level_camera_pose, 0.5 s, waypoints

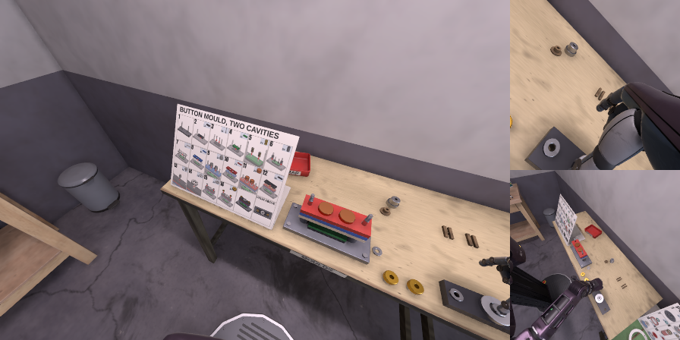R 500 450 100, 0 100 0, 38 0 93, 54, tips 12 -7 104, 13 85 105, 5 36 63, -8 34 56, -18 33 50. Base. Camera 561, 0 72 69, 100 0 0
R625613275500600500538500593054t500500500i500500500m500500500r500500500l500500500 B500500500

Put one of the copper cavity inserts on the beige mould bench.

R603601289500600500529500596039t500506501i500494501l501500500
